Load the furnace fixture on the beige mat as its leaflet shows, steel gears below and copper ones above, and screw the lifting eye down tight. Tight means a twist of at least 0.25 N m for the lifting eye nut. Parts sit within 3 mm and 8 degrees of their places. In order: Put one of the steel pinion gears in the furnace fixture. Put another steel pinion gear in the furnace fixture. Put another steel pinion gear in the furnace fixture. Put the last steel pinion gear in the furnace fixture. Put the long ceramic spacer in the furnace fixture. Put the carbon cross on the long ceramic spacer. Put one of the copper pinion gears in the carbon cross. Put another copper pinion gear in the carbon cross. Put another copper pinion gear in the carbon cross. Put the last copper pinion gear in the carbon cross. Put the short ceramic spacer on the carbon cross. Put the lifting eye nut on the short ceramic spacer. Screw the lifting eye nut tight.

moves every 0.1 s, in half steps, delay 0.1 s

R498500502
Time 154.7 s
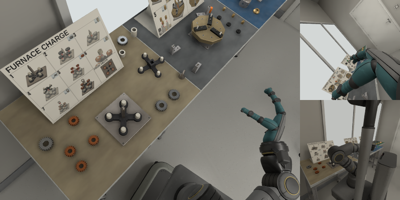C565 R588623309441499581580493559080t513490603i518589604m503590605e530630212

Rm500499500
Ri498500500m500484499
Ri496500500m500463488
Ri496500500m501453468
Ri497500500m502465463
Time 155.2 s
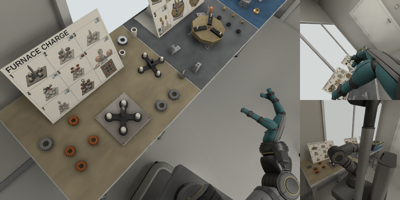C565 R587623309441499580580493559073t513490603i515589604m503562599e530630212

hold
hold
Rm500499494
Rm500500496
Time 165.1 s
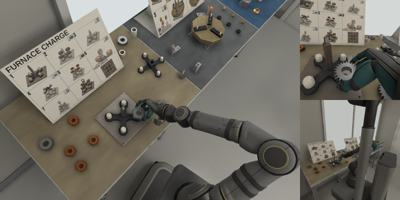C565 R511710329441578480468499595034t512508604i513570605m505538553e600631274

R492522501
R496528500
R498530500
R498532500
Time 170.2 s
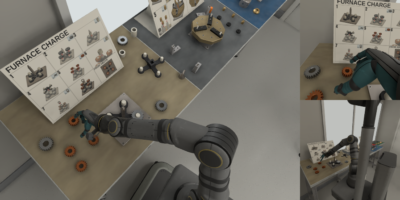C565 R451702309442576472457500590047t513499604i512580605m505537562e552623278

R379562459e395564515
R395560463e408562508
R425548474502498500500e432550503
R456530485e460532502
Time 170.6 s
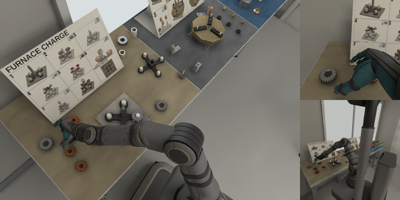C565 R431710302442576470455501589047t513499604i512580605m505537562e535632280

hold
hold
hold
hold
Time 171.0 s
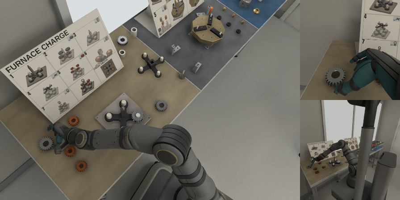C565 R426714300443576470454500589047t513499604i512580605m505537562e530636281

hold
hold
hold
R502500502
hold
hold
R500498502
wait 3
R485518494t500501500i500499500
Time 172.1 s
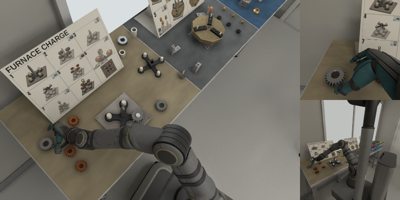C565 R426714301443576470454500589047t513499604i512580605m505537562e530636281

R470536487t500506501i500494501m500500499
R458550482t500502500i500498500m500500501
R458552482t500506501i500494501m500500499
R470540487t500499500i500501500m500500501
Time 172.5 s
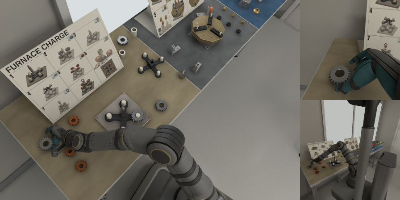C565 R421719299443576470454500589042t513502605i513577606m505537562e527639281

R483522492
hold
R498502498
hold
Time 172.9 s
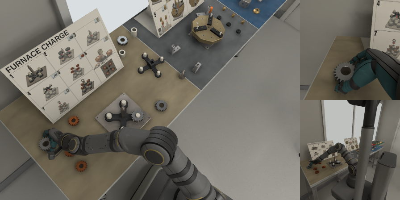C565 R418723297443576470454500589043t513501605i512577606m505537563e523644282

Rm500500499
hold
Rt500503500i500497500
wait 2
Rt500502500i500498500
Rt500502500i500497500
hold
Rt500502500i500498500
Ri500497500
Ri500498500
Rt501510500i501489500m500500498
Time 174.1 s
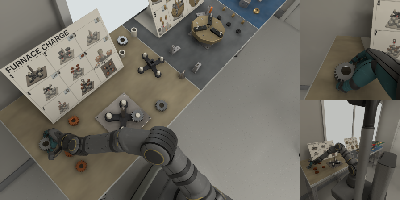C565 R418723297443576471454500589034t513507605i513571606m505537561e523644282

Rt501519498i502481498m500500497
R504494502500502500500t501521497i502480497
R519474504500506500500t501522497i502479496m500500497
R539452508500512500500i501478496
R563444509500522500500m500500497
R582446511500534500500t502522497
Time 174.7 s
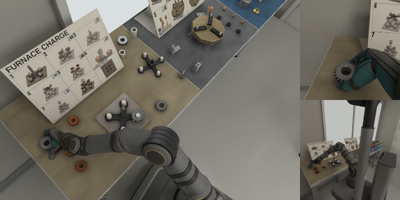C565 R420721298442576472457500590033t512507605i513570605m505537558e524641281

R590458512500542498500
R592468514500548498500i503479497m500500498
R590476514500550498500
R588482513500550498500
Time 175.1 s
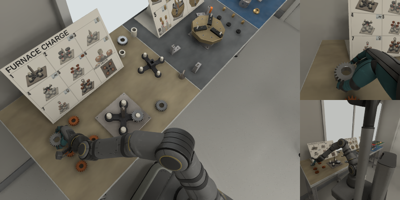C565 R433713300437576484475500597033t512507605i512570605m505537556e532631276

R586484513500550498500m500501498
R584486511500550500500
R582488511500550500500
R581490509500550500500
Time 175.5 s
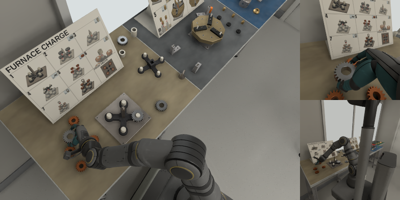C565 R448711303436576503505501600034t512507605i513570605m505538553e537623270

R579492509500550498500
R579492509500550498500
R578492512500550498500
R578492512500550498500e509492491
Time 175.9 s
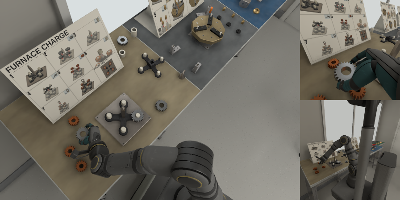C565 R458709305438576517528501596034t512507605i513570605m505538553e539621266

R580492511500550498500
R580492513500552498500
R584494513500552498500
R586494513500550500500
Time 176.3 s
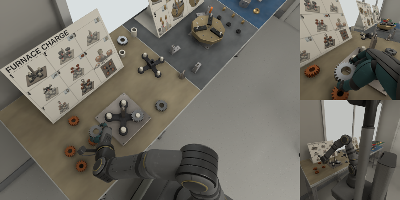C565 R471708307445577533552500585034t512507605i513570605m505538553e541619265

R590496514500550500500
R594498516500550500500
R590506516500542498500
R580512513500534498500
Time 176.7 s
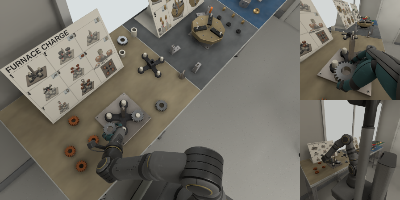C565 R487708310457577548575501566034t512507605i513570605m505538553e543618263

R555512510
R531506507500512500500
Rt503522497
hold
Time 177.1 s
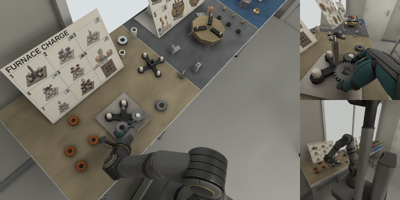C565 R495709312463577552582500557034t512507605i513570605m505538553e544617263

hold
hold
R500504500
R500512500
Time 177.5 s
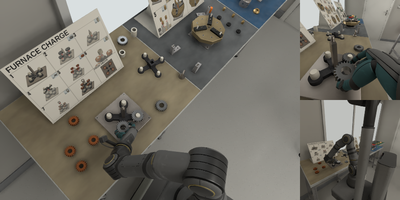C565 R496709312464577553583500556034t513507605i513570605m505538553e544617263

R500520500
R500526500
R500528500
R500530500
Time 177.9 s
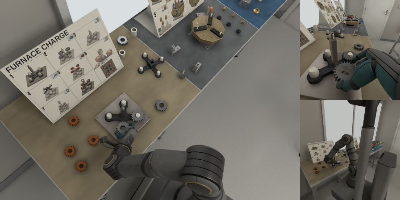C565 R496712312464577553583500556034t513507605i513570605m505538553e543619264

R500528500
R500524500
hold
R500508500
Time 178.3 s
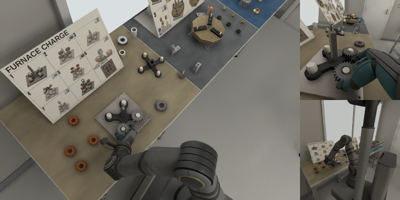C565 R496717312464577553583500556034t514507605i513570605m505538553e540621267

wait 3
Rt500511499i500489499
Rt499500500i499500500
Rt500499500i500501500
Rt500499500i500501500
Rt500498500i500501500
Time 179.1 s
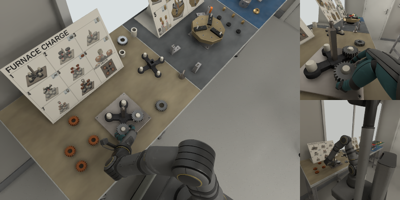C565 R495718312464577553583500556037t514505605i513573605m505538553e539621268

Rt500497500i500502500
Rt499493500i500508500m500499503
Rt499494500m500499506
Ri500505500m500499506
Ri500501500m500500505
Rm500500504
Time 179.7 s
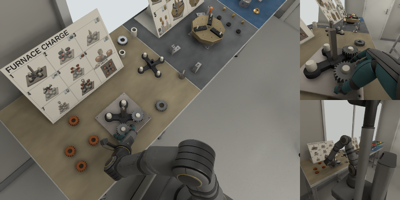C565 R495718312464577553583500556047t513499605i513580605m505536558e539621268

R500498502
R500494502
R500490502
R509476505
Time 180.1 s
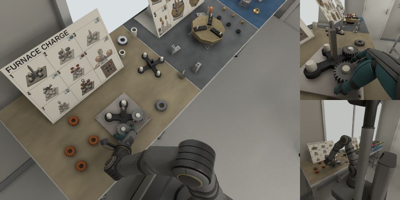C565 R495718312464577553583500556047t513498605i513580605m505536562e539621267

R522454514
R543442529496502496500
R569442547487508491500
R591454562478514486500
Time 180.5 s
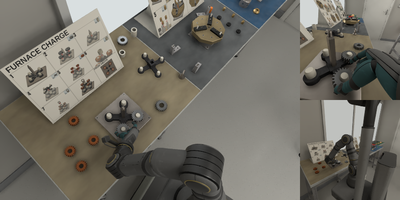C565 R498712314464577552583500556047t513498605i513580605m505536562e544618264

R604470571472518483500
R611482576468518481500
R613490578464520482500
R613498580464520482500
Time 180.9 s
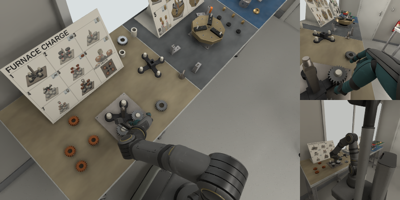C565 R513707324475586544587500549047t513498605i513580605m505536562e552614259

R613504580464520484500
R603516575468518485500
R586526565477514488500
R560528548485508494500
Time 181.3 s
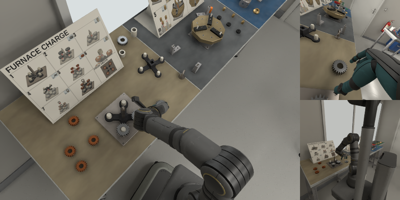C565 R531707336487595529592500540047t513498605i513580605m505536562e555615264

R535520528
hold
hold
hold
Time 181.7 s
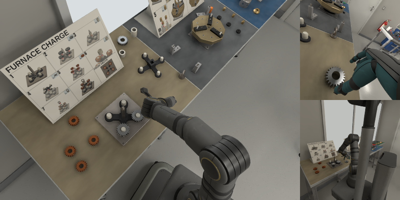C565 R539711341491597523593500536047t513498605i513580605m505536562e556617269

hold
hold
R496516504
R495532509500500498500t500506501i500494501e497516530
R493546513t500501500i500498500
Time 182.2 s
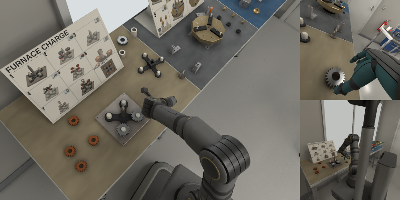C565 R539711342491597523593500536047t513498605i513580605m505536562e556617270

R493550513t500503500i500497500
R493550513t500511500i500490500m500500498
R495546513500500500500t500499500i500501500m500500501
R497534508t500506500i500494500m500500499
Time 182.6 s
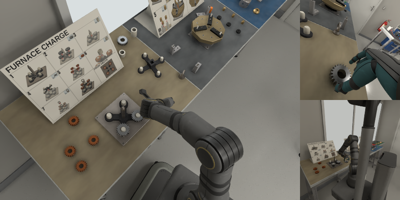C565 R538719344492597523593499536039t513503605i513574606m505536562e554621276

Rt500495499i500506499m500500501
Ri500504499
Rt500495499i500505499
Rt500498500i500502500
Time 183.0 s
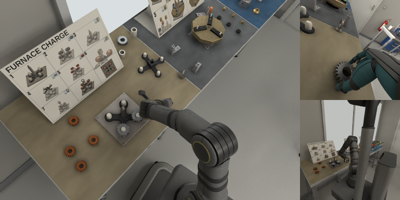C565 R537723345492597523593500536042t513502605i513577605m505536562e553623279

hold
Rt500504500i500496500
Rt500505500i500495500
Ri500495500
Rt500504500i500495500
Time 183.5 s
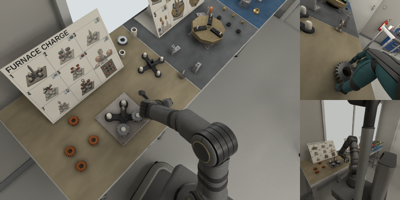C565 R538723345492597523593500536038t513504604i513574605m505536562e553623279

Rt500504500i500495500
Rt500499500i500499500
Rt500507500i500491500m500500499
Rt501517499i501483498m500500497
R498496502t502523498i502478497
R487472509500498500500m500500497
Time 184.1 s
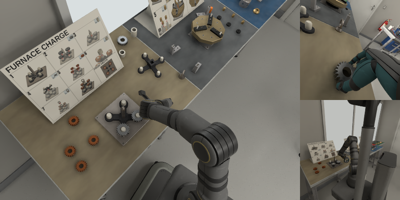C565 R538723345492597523593500536035t513506604i513570605m505536560e553623279

R470446519500492500500t501524497i502477496m500500497
R444432538500482500500
R419432553500472500500m500500497
R399444567500462500500
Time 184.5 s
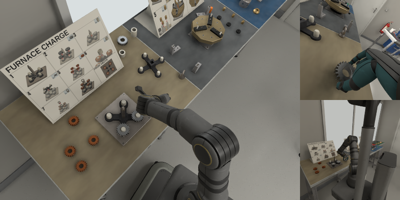C565 R532716348491597522591500541034t513506605i513570605m505537557e553622278

R387456571500456500500
R382466565500452500500m500500498
R381470553500450500500
R378472527500450502500
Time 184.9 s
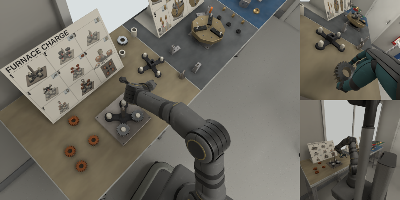C565 R515709358486597519579500561034t513507605i512570605m505537554e550625281

R381472499500450502500m500501499
R389472462500450502500
R404472430502450502500
R417474404500450502500
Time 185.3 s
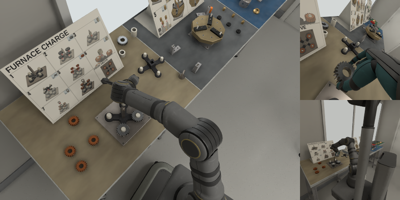C565 R496705357481597514560500580034t513507605i512570605m505537553e547628283

R428480389500450500500
R433492381500452500500
R439506380500456500500
R451530399500464500500
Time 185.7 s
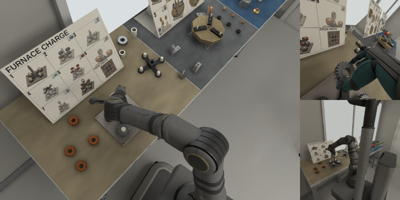C565 R484703338478597509534499594034t513507605i512570605m505538553e548621273

R466546425498474500500
R481542456498484500500
hold
hold
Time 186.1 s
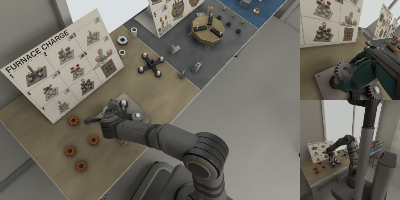C565 R479709328477597506524500597034t513507605i512570605m505538553e546621272

hold
hold
hold
R500504502
R500508504
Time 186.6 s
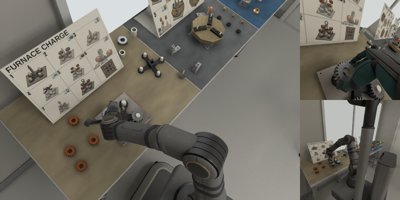C565 R479709327477597505523500597034t513507605i512570605m505538553e546621272

R498516504
R500524504
R500530502
R500532500
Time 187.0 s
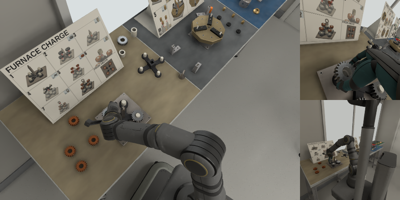C565 R479712328477597505523500597034t513507605i512570605m505538553e545622273

R500528500
R500524500
hold
hold
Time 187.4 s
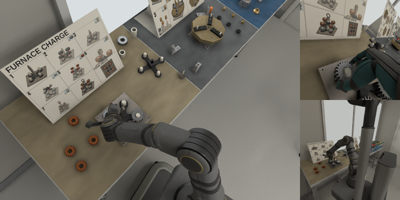C565 R479717328477597505523500597034t513506605i512570605m505538553e544623275

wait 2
R500502502t500512499i501488499
Rt500499500i500499500
Ri500501500
Rt500499500i500502500
Rt500499500i500502500
Rt500498500i500503500
Rt500494500i500506500m500499503
Rt500495500m500500505
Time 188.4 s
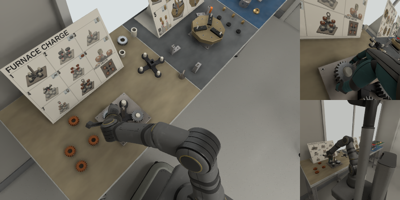C565 R479717328477597505523500597039t513503605i512573605m505538553e543624275

R500500500t500498500m500500505
Rt500501500m500500505
Rm500500504
R500498500m500500503
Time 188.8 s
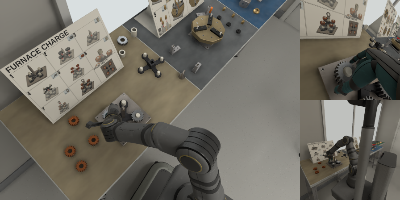C565 R479717328477597505523500597045t512499605i512578605m505537560e543624275

R500494500m500500502
R500490500
R500474502
R500450502
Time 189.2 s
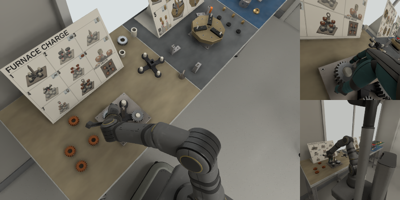C565 R479717328477597505523500597045t512500605i512578605m505537562e544623275

R500422502
R500400500
R500394500
R500402500
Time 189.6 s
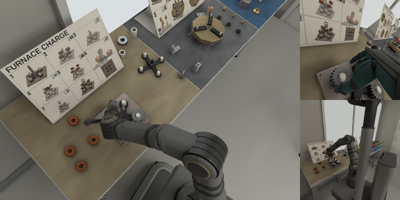C565 R479705328477597505523500597045t512500605i512578605m505537562e548619269

R500426500
R500456500
hold
hold
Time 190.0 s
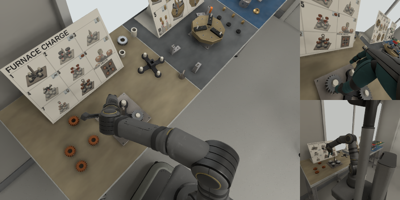C565 R479694328477597505523500597045t512500605i512578605m505537562e550617266

hold
hold
hold
B501494498
B503483494
